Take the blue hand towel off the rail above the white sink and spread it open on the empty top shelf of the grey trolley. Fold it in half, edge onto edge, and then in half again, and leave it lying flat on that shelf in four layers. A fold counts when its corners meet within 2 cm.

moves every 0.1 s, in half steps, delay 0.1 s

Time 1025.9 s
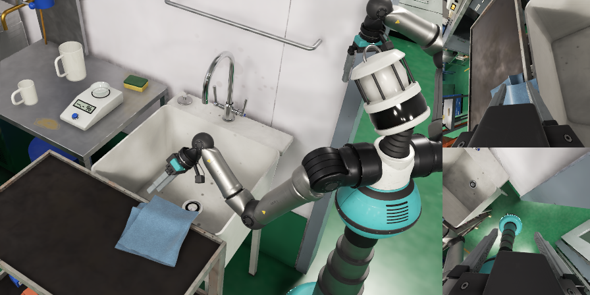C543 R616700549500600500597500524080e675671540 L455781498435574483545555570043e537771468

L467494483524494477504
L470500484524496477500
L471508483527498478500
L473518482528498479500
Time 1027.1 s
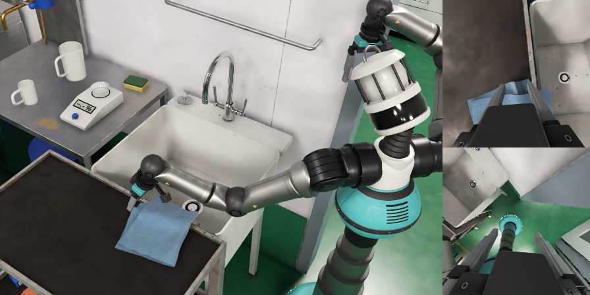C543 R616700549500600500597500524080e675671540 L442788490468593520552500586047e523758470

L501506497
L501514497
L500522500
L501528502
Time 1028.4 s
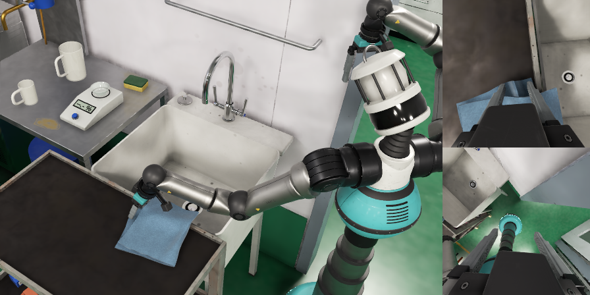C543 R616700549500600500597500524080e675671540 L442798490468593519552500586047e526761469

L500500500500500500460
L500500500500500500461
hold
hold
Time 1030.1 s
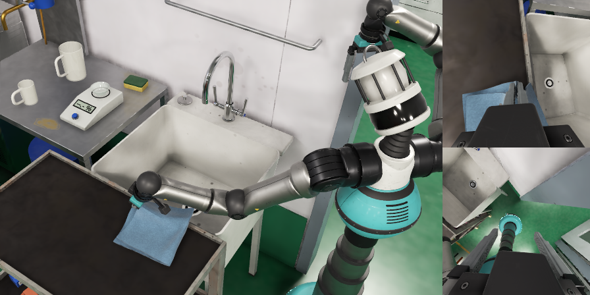C543 R616700549500600500597500524080e675671540 L443788489473587542550475583004e523759468

L511486508526500485500
L512494510522500487500
L515502513517502489500
L516510514512500492500
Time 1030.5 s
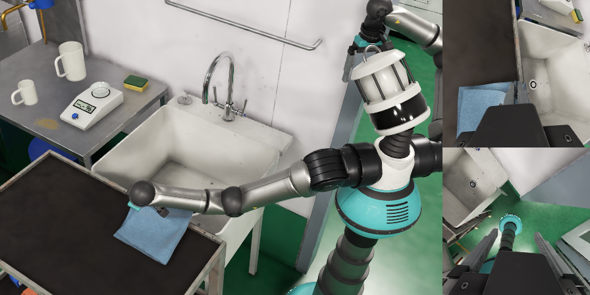C543 R616700549500600500597500524080e675671540 L445785491482580558546455576004e520755468

L516512514508500494500
L512510510507500496500
L508508507
L504506504502500499500
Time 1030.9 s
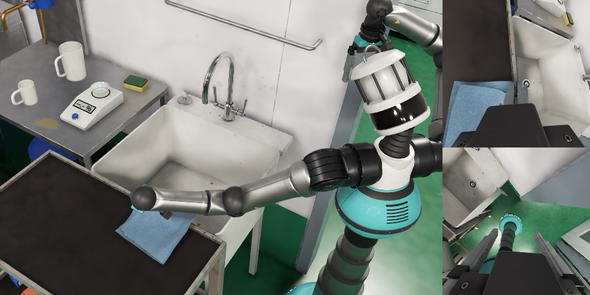C543 R616700549500600500597500524080e675671540 L448787494486576563544448573004e521757469

hold
hold
hold
hold
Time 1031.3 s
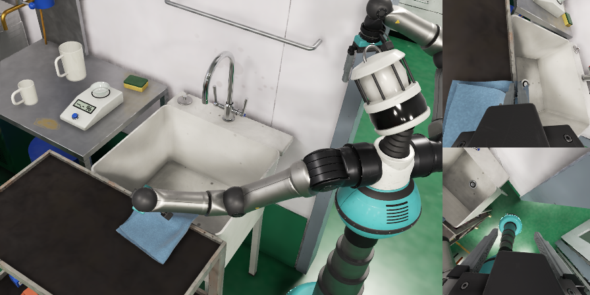C543 R616700549500600500597500524080e675671540 L449788494486576564544447572004e522757469

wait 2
L501502502
L502506504498500501500
L505510506
L505512506498500501500
L505510506496500502500
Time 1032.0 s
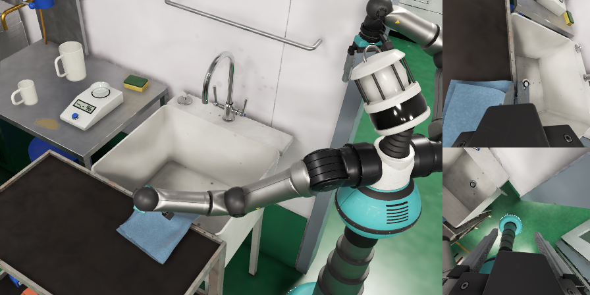C543 R616700549500600500597500524080e675671540 L450789495485576563544448573004e523758470

L503508505496500502515
L502504504498500501503
L501500502500500500507
L501498502
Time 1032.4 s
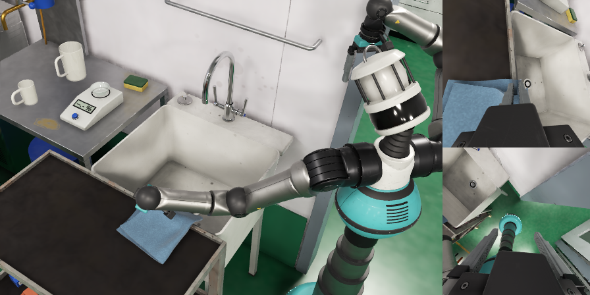C543 R616700549500600500597500524080e675671540 L450790496484577561545450574006e524760471

L501494502500500500519
L499488498496500502500
L497478495495500503506
L496468488492500506500
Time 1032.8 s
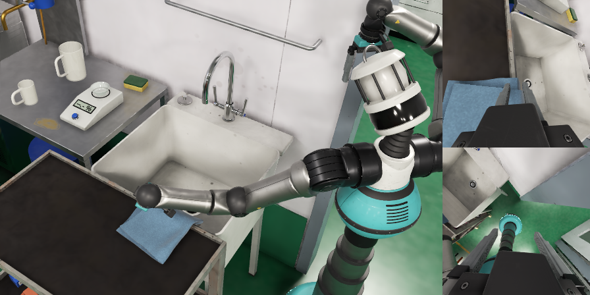C543 R616700549500600500597500524080e675671540 L450788496484578560545452575030e524760471

L496462482488500508497
L497468472483500506500
L500476464479502508490
L502490454475502508500
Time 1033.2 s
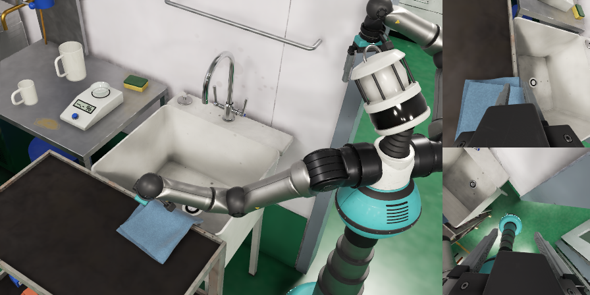C543 R616700549500600500597500524080e675671540 L449781491479583552548463579023e523758470

L506502445472502507490
L509512442470502508500
L510518439470502508495
L510518444474502506500
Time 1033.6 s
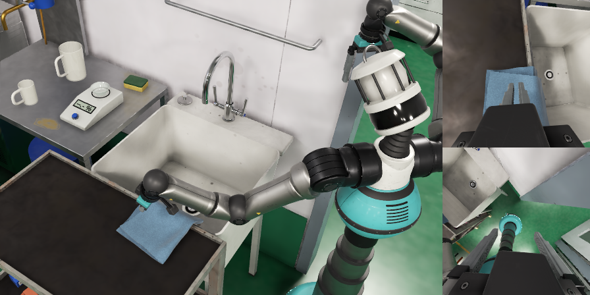C543 R616700549500600500597500524080e675671540 L451782479474591533551484584005e524761465

L508514453478500504495
L506510468482500504500
L503506479487500502500
L501502488
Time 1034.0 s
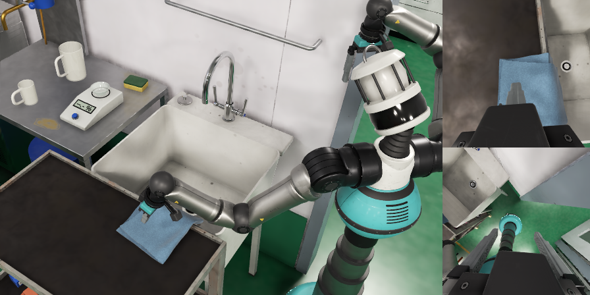C543 R616700549500600500597500524080e675671540 L452785470471594519552499586000e527764459

hold
hold
hold
L500506500499500503500
L499512503497502504500
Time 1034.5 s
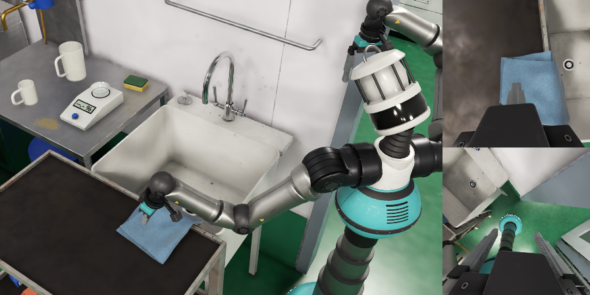C543 R616700549500600500597500524080e675671540 L452785469471594518552500586000e527764459

L497520504496502506500
L497526504494500510500
L497532504493500513500
L496536504491500513500
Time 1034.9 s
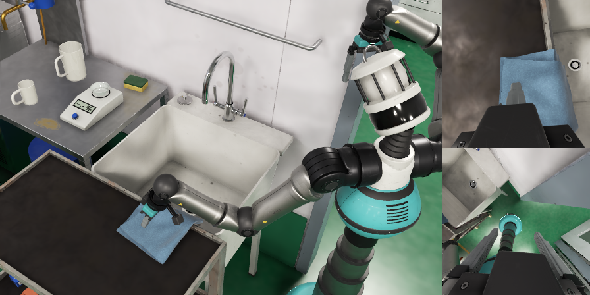C543 R616700549500600500597500524080e675671540 L452790470465593514552506585000e530767459

L496534504491500513500
L497528504495500512500
L499520503496500509500
L498514501
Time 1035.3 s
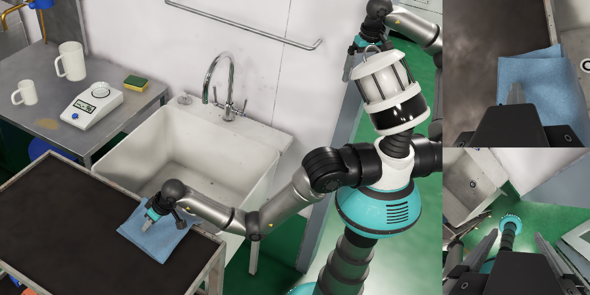C543 R616700549500600500597500524080e675671540 L451797471457590510551515584000e537771458

L497506499
L495504494500500500500
L490504489
L486502485
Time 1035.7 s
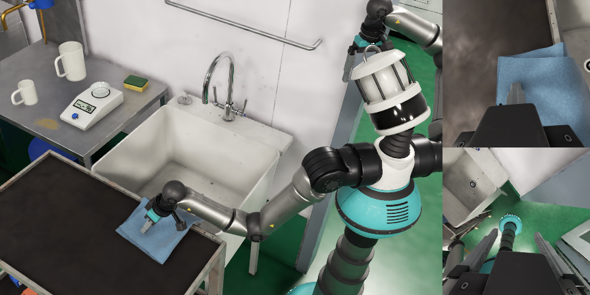C543 R616700549500600500597500524080e675671540 L450797470456589509551517584000e538772458

L483502479
L481502476
L482502478
L484502481
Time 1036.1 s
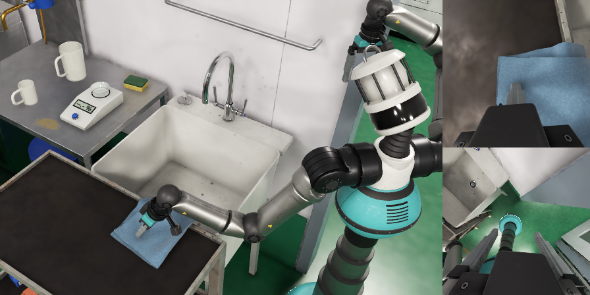C543 R616700549500600500597500524080e675671540 L447797466456589509551517584000e535770456

L487502487
L491502491498500501514
L496494496499500503507
L500486500499500503512
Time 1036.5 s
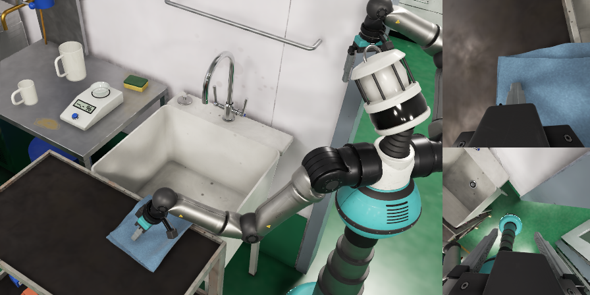C543 R616700549500600500597500524080e675671540 L444797463456589508551518584003e533769455

L502474504497500504500
L503460505496502506515
L504452509494502510500
L508452516491502513506
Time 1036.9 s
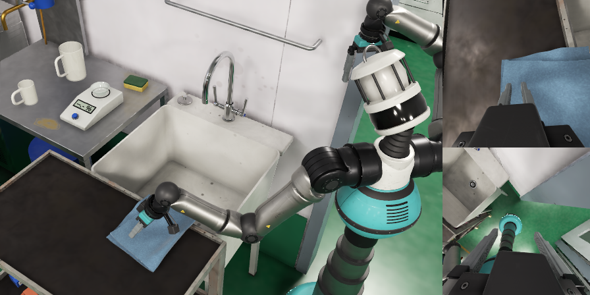C543 R616700549500600500597500524080e675671540 L445790464452587507551521583020e533769455

L515456526487502515500
L520462535483502515500e517512516
L524470544478502518500
L526474552476502519504
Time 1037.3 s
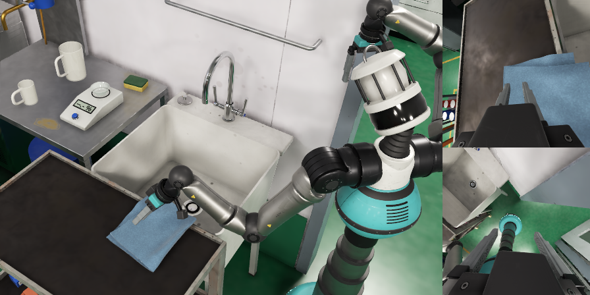C543 R616700548500600500597500524080e675671540 L448781470442581498549536579026e536771456

L529476553476502519500
L529476553476502519500
L524480548478502518500
L521482541481502516500
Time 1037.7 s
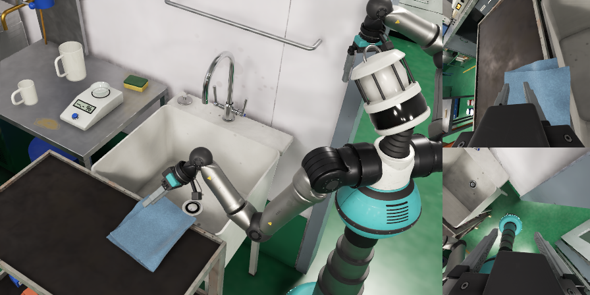C543 R616700549500600500597500524080e675671540 L455776482430570485543557570030e540773459

L517486530487500511500
L512492519492500506505
L504496509
L499498503498500501500
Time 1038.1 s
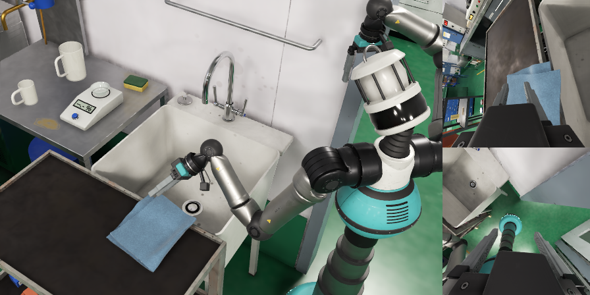C543 R616700549500600500597500524080e675671540 L458773488425563479538567564035e541774461

L498500501500500500497
hold
hold
hold
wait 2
